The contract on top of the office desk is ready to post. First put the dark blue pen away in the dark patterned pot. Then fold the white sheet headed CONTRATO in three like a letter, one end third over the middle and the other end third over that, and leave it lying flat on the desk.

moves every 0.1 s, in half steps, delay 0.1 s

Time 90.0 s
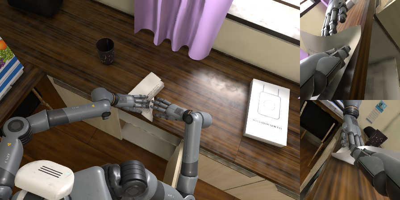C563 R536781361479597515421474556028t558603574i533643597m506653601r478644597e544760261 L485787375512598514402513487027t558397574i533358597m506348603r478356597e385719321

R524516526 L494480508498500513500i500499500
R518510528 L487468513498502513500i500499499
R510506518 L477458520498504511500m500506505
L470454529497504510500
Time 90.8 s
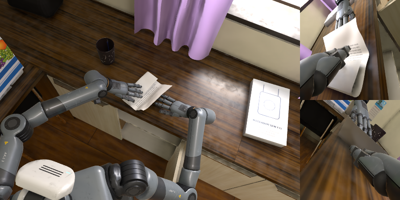C563 R540783366479597515421475556028t558603574i533643597m506652601r478644597e545760266 L472774389503599512400503493026t558397574i533358597m506351606r478356597e386715321

L467502528499502504500e513496502
Lm500497497
Lm500500499
hold
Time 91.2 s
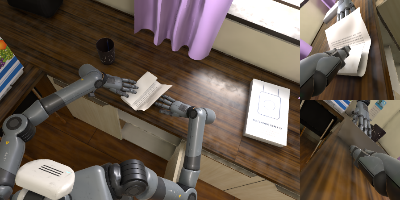C563 R540783366479597515421475556028t558603574i533643597m506652601r478644597e545760266 L467775393501599511400502494028t558397574i533358597m506347602r478356597e387715321

hold
Lm500501500
R499498498 Lm500501500
Lm500496495
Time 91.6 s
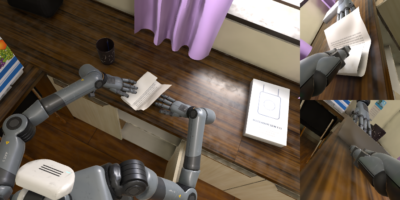C563 R540783366479597515421475556028t558603574i533643597m506652601r478644597e545760265 L468775393501599511400501494025t558397574i533358597m506352608r478356597e387715321

hold
hold
L494504519502502499500
L488510532502504499500m500501500
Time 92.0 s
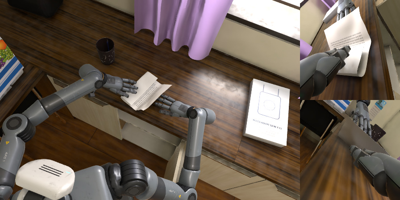C563 R540783366479597515421475556028t558603574i533643597m506652601r478644597e545760265 L467775394501599512400502495027t558397574i533358597m506350605r478356597e389715321

L488522525e535504498
L488528515e520500497
L487528511m500495493e516506497
L483530512m500493492
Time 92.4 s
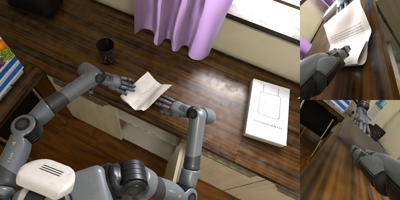C563 R540783366479597515421475556028t558603574i533643597m506652601r478644597e545760265 L464780399502599512400502496025t558397574i533358597m506353608r478356597e395716321

L482532515
L482530517m500496494
L487526511m500499498
L491530505m500500499
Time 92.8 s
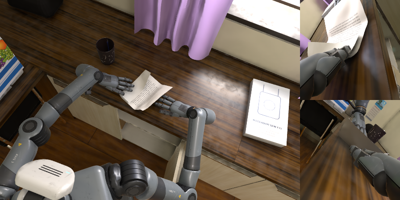C563 R540783366479597515421475556028t558603574i533643597m506652601r478644597e545760265 L462785401503599512400503497030t558397574i533356595m506345599r478356597e400719319

L492526503m500501500e523512492
Lm500504504e507510496
L496518501m500505504
Li499505507
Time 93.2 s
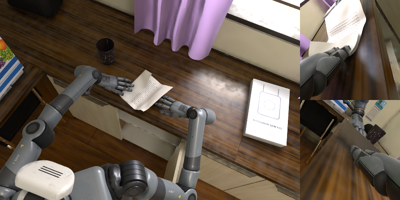C563 R540783366479597515421475556028t558603574i533643597m506652601r478644597e545760265 L461787402506599513400507497032t558397574i534354592m506342596r478356597e404721318

Li499505506
Lm500507506
Li499506508m500508508
R501502502 Li499507508m500507508
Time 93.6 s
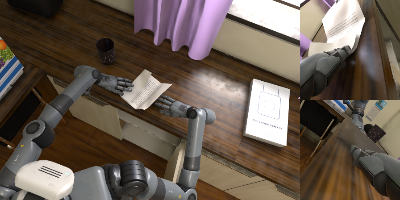C563 R539783366479597515421475556028t558603574i533643597m506652601r478644597e545760265 L461787402507599512400507497031t558397574i534354592m506344596r478356597e404721318

Li499507508m500507509
Lm500507509
Li499510510m500508510
Li499510510m500506509
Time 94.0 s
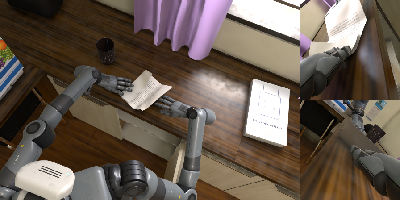C563 R540783365479597515421474556028t558603574i533643597m506652601r478644597e545760265 L461786402507599513400507497031t558397574i534354593m506345597r478356597e404721318

Li499511511m500507510
Li499509509m500509511
Li499509509m500510512
Li499510510m500511512
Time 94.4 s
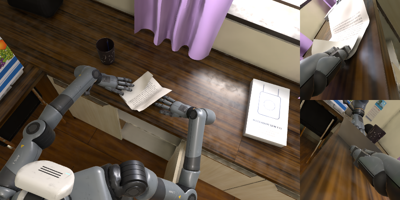C563 R540783365479597515421474556028t558603574i533643597m506652601r478644597e545760265 L461786402507599513400508497030t558397574i534356594m506345598r478356597e404721318

Li499510511m500511512
Li499511512m500512512
Lm500511511
Li499510510m500512512
Li499511511
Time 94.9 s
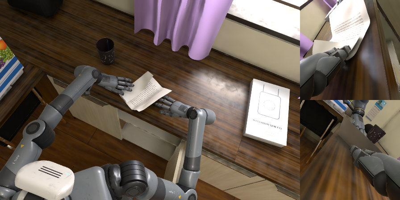C563 R540783365479597515421474556028t558603574i533643597m506652601r478644597e545760265 L462786402508599513400508497029t558397574i533357596m506346600r478356597e404721318

Lm500512512
hold
R499502504501502502500 L495512504501496515500m500512513
R501500508501504504500 L498512494501488515500m500513513e439488514
R499498511502506506500 L497520484499480515500e416478514
R496494512504504507500 L495526472496476512500m500509508e434470510
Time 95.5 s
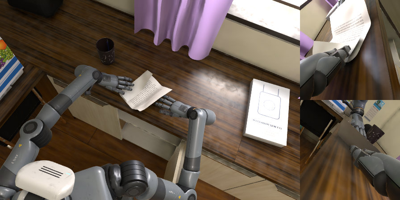C563 R540783366478596517423472557028t558603574i533643597m506652601r478644597e544761265 L462785401506599514401507491026t558397574i533360599m506349603r478356597e392718321

R493490515507502508500 L501526472496474512500i499507507e457466504
R488484521505500509500 L502526476496480512500e480476505
R483480525504500505500 Li499506507m500509508e503486501
R478476529500500500500 Li499505506
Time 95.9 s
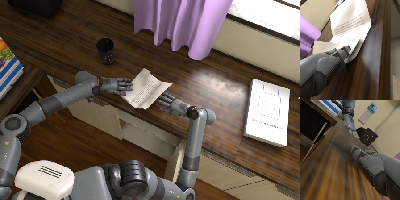C563 R537779370473594521425466557028t558603574i533643597m506652601r478644597e544762268 L462785397504599514404508475026t558397574i533360599m506348603r478356597e383714321

R472474531496500495500 Lm500509508
R471474533489500487500 L498522494i499509508m500508508
R470476536484502478500 Li499509509
R466480537481500475500e535456547 Li499508508
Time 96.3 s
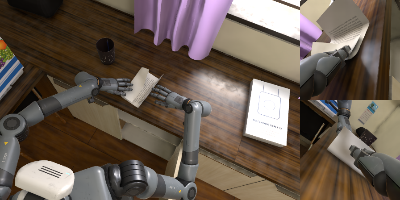C563 R531773376479597516423474559028t558603574i533643597m506652601r478644597e549758275 L462786397505599514404508475027t558397574i533359598m506348602r478356597e383713321

R465484533481500475500 Li499506505m500507508
R468490530480500473500 Li499505504
R470494529480500473500 Lm500507507
R475496526481500475500 Li499504504
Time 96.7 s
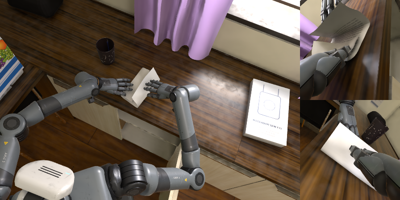C563 R525770381497600502421496561028t558603574i533643597m506652601r478644597e554750284 L462786397504599514404508475027t558397574i533359598m506348602r478356597e383713321

R477498520481500475500 Lm500507507
R486500513487500481500
hold
hold
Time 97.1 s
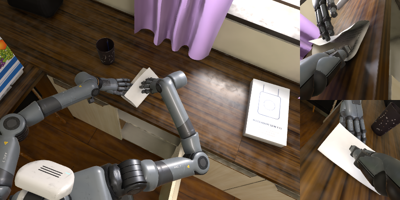C563 R521769385515598488422519560028t558603574i533643597m506652601r478644597e557741296 L462786397504599514404508475028t558397574i533358597m506347601r478356597e383713321

R501502502 Li499504505
hold
hold
R502504506
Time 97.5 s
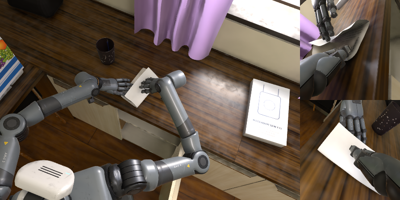C563 R521769385515598488422519560028t558603574i533643597m506652601r478644597e557741296 L462786397504599514404508475028t558397574i533357597m506347601r478356597e383713321

hold
R501504504 Lm500508509
hold
hold
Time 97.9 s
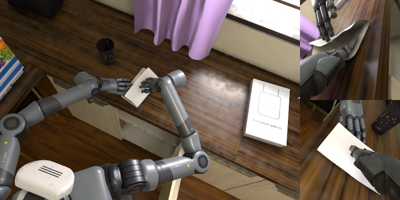C563 R521770386515598489422519560028t558603574i533643597m506652601r478644597e556741296 L462786397504599514404508475028t558397574i533357597m506347601r478356597e383713321

Li499504504
R499504504497500497500
R491508510492500490500
R486512513488500483500 Lm500509508
R487520513489500487500
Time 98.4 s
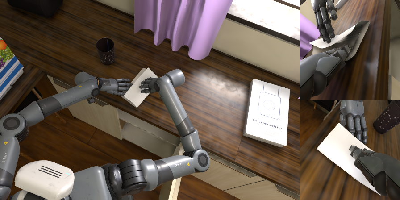C563 R520771386520597485423525559028t558603574i533643597m506652601r478644597e556738301 L462786397504599515404508475028t558397574i533358597m506347601r478356597e383713321

R493526511
R498528505499500498500 Lm500509509
R503524501 L500520494
R512518492m500500501
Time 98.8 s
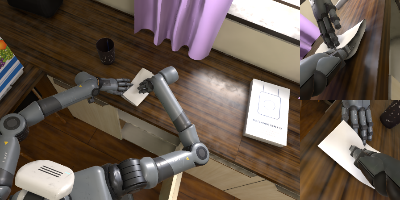C563 R519774388525595482425531558028t558603574i533643597m506653600r478644597e556737303 L462786397504599514403507475028t558397574i533357596m506347601r478356597e383713321

R521514487m500499502
R526512483m500497505 L501520496
R528508482m500495507 Lm500509510
R530508481m500493509
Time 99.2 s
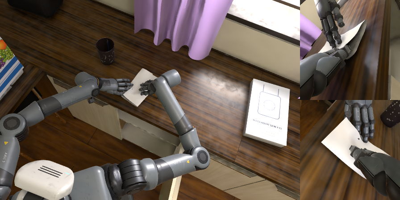C563 R523776385524596483424529558032t558603574i533644595m506658595r478644597e557739297 L462786397504599514404507475029t558397574i533357596m506347600r478356597e383713321

R530508481i500498502m500493509 Li499505506m500510511
R530508481m500492509
R526508483i500498502m500491510 L499520496
R518510490i500498502
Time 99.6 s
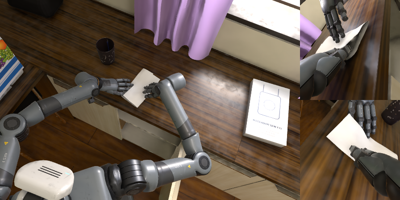C563 R528775381524596483424529559030t558603574i533643596m506656597r478644597e558739293 L462786397504599514403507475028t558397574i533357597m506347601r478356597e383713321

R509510497m500490511
Lm500511511
Rm500489512
R506508498m500488513
R503498501
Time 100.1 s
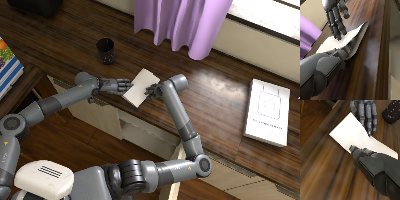C563 R529775380523596483424529558029t558603574i533642597m506656598r478644597e558739292 L462786397504599514403508475028t558397574i533357597m506347601r478356597e383713321

R501490502495500498500m500487513
R504490499502500506500i500501499m500490510 Lm500511511
R511490494509500514500
R523488488513500521500m500504496 L500520494
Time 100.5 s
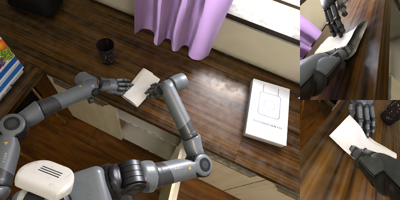C563 R529773380522596484424527559024t558603574i533642597m506644610r478644597e558739292 L462786397504599514403508475028t558397574i533357597m506347601r478356597e383713321

R533490480517500524500m500508492 Li499504504
R539502472517500524500m500509491 Lm500511511
R541514467517500524500
R541532467517500524500
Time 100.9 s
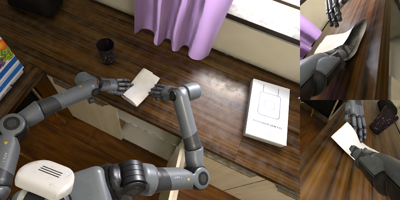C563 R534771376505600497421506561027t558603574i533642597m506650604r478644597e556747281 L462786397504599514404508475028t558397574i533358597m506347601r478356597e383713321

R537542472513500521500
R520530485508500510500 Le515516501
L499520496e509534497
Le509540495
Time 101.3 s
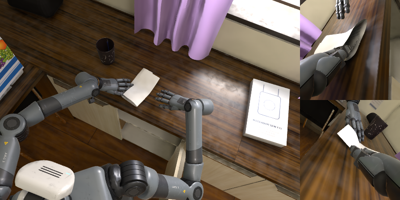C563 R540777370491599508421488560028t558603574i533642597m506653602r478644597e550754270 L462786397504599515403507475028t558397574i533358597m506347602r478356597e382717321

R503506501498500501500 L499520496m500511510e513536495
R511530496503500508500 L501512497e519518500
R516550490508500512500 L504504499
R512538492 L502496499i499502503
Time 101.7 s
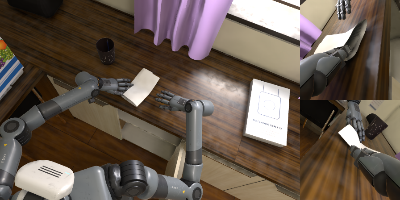C563 R542781369487599510421484560028t558603574i533642597m506653602r478644597e548757268 L463785397503599514403507475027t558397574i533359598m506348602r478356597e382721320

R503514497 L499490498
L499480492496496506500i500499500m500507507
R498500501 L501470485496492499500i500498497
L503462472496484493500i500498497m500499499
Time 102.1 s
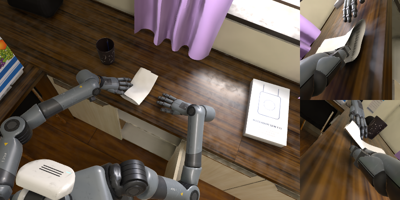C563 R542785368485598512422481559028t558603574i533642597m506653602r478644597e548758267 L463783396501599512403504474023t558397574i533360600m506355609r478356597e382719320

L503462453496478489500i500498497m500493493
L501478430495472487500m500491492e420488483
L499496411497470484500e420514477
L502510400499470484500m500497497e425546467
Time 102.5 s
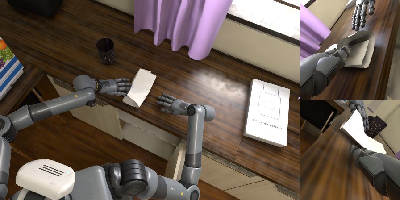C563 R542785368485598511422482559028t558603574i533642597m506653602r478644597e548758267 L463776387506599511410510459026t558397574i533358597m506350605r478356597e369715319

L507516396501470485500m500499498
L508522396502470487500
L508526406502470489500m500499499
L504516444502482493500
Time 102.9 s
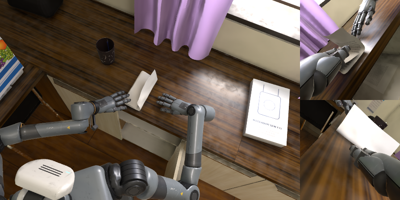C563 R542785368486598511422482559028t558603574i533642597m506653602r478644597e548757267 L465779362515598515425521437028t558397574i533358597m506347601r478356597e354736308

L502506480499494498500
hold
hold
hold
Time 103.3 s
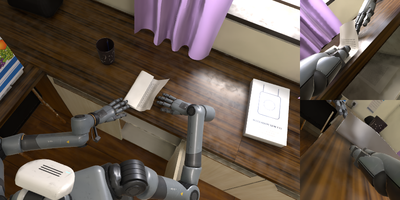C563 R542785368486598511422482559028t558603574i533642597m506653602r478644597e548757267 L465781357516597516429523433028t558397574i533358597m506347601r478356597e354738306

L500500500
R499498498
R501498497
R501498497
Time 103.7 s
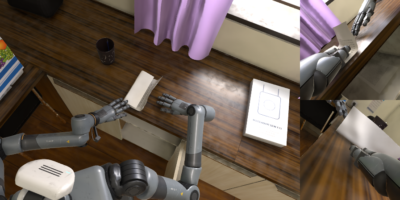C563 R542785368486598511422482559028t558603574i533642597m506653602r478644597e548757267 L465781357516597516429522433028t558397574i533358597m506347601r478356597e354738306

hold
hold
hold
hold
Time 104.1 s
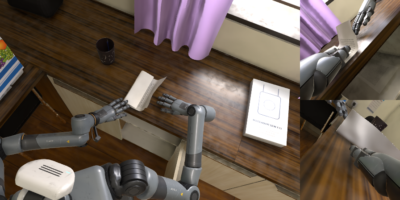C563 R543784368486598511422482559028t558603574i533642597m506653602r478644597e548757267 L465781357516597516429522433028t558397574i533358597m506347601r478356597e354738306

hold
hold
hold
hold
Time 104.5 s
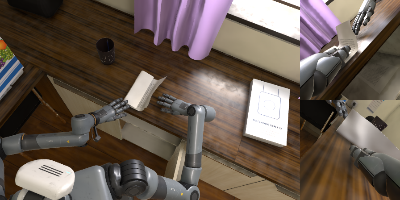C563 R543784368486598511422482559028t558603574i533642597m506653602r478644597e548757267 L465781357516597516429522433028t558397574i533358597m506347601r478356597e354738306

hold
hold
L517510477503488501500
L536518456503478503500e541546496
L544526457504474505500e555546500
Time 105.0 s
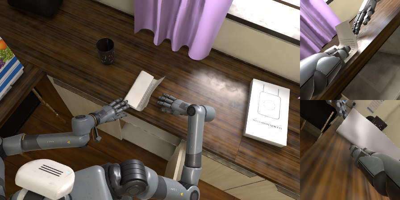C563 R542784368486598511422482559028t558603574i533642597m506653602r478644597e548757267 L467782354514597517433522429028t558397574i533358597m506347601r478356597e358743306

L540536469504478505500
L526538485503488503500
L511534496
L504520499
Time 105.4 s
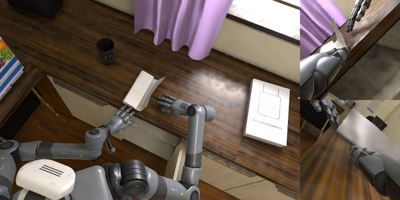C563 R543784368486598511422482560028t558603574i533642597m506653602r478644597e548758267 L474790349509597521442522422028t558397574i533358597m506347601r478356597e366750305

L502506499500500500500m500499499
hold
hold
L494494502497500497500m500501501
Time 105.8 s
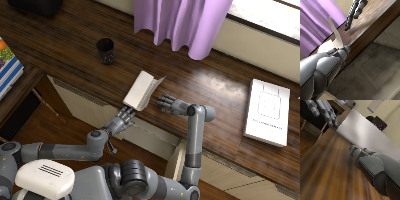C563 R543784368486598511422482559028t558603574i533642597m506653602r478644597e548758267 L475791349509597522442523422030t558397574i533357596m506345599r478356597e367751304

L492486507494500496500i500501501m500502502
L498488520m500501500
L510494530m500501501
L518498534
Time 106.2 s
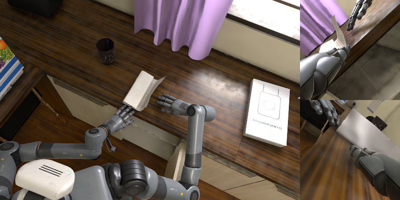C563 R543784368486598512422482559028t558603574i533642597m506653602r478644597e548758267 L474789351511597519443522421028t558397574i533358597m506347601r478356597e367750305

L520498533499500498500e522488516
L525496529
L526490525499500496500
L523480517497498491500
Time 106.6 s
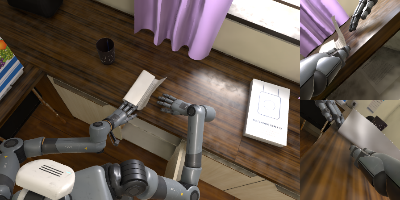C563 R543784368486598511422482560028t558603574i533642597m506653602r478644597e548758267 L479789358512598519443522421028t558397574i533358597m506347601r478356597e372748308

L520472514495496487500
L519466519497496486500
L518466521497496486500
L511480513
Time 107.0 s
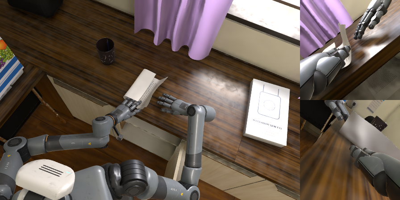C563 R543784368486598511422482559028t558603574i533642597m506653602r478644597e548758267 L484782362520597516447525419028t558397574i533358597m506347601r478356597e375747309

L502492506
hold
hold
hold
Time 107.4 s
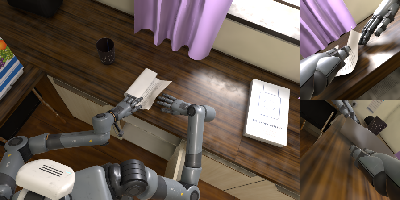C563 R543784368486598511422482559028t558603574i533642597m506653602r478644597e548758267 L485780364522596516448526418028t558397574i533358597m506347601r478356597e376747309

hold
hold
hold
hold
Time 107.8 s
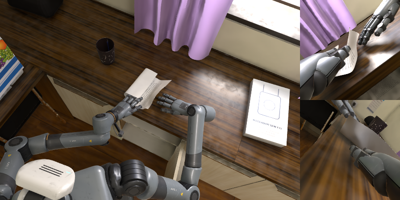C563 R543784368486598511422482559028t558603574i533642597m506653602r478644597e548758267 L485781364522596516448526418028t558397574i533358597m506347601r478356597e376747309

hold
R529480505496490493500 L500500500
R559458511488482485500
R556430517484486478500
R538410519483496474500
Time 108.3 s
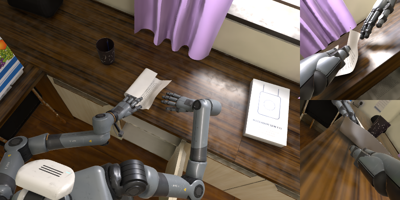C563 R551778369492600505416491554028t558603574i533642597m506653602r478644597e552753272 L485781364522596516448526418028t558397574i533358597m506347601r478356597e376747309

R516398528484500472500
R497398541484500472500
R475414557484500472500e522412577
R457436566485500474500
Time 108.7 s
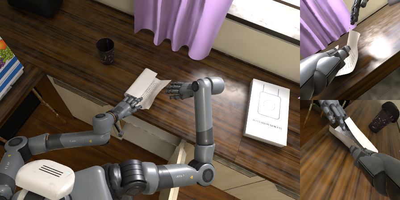C563 R553755378516598490417518552028t558603574i533642597m506653602r478644597e561732290 L485781364522596516448526418028t558397574i533358597m506347601r478356597e376747309

R446470563485500475500
R442500560486500477500
R454528543489500480500
R469546527492500484500
